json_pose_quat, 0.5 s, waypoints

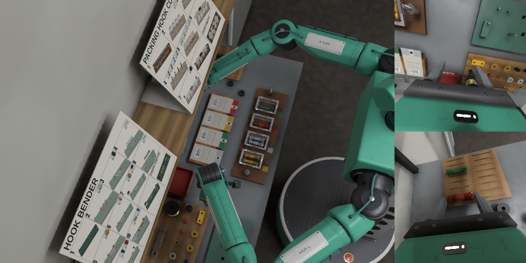R 737 -284 16, 0 -71 -71, -100 0 0, 70. L 561 281 118, 0 0 -100, -1 100 0, 74. Base. Camera 387 742 1755, 17 -38 -91, -95 -31 -4
{"right": {"position": [0.737, -0.284, 0.016], "rotation": [0.270, 0.654, -0.653, 0.271], "gripper": 0.070}, "left": {"position": [0.561, 0.281, 0.118], "rotation": [0.000, 0.006, -1.000, 0.002], "gripper": 0.074}, "base": [0.000, 0.000, 0.000]}

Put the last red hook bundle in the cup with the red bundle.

{"right": {"position": [0.737, -0.283, 0.016], "rotation": [0.271, 0.654, -0.653, 0.271], "gripper": 0.059}, "left": {"position": [0.561, 0.282, 0.118]}}
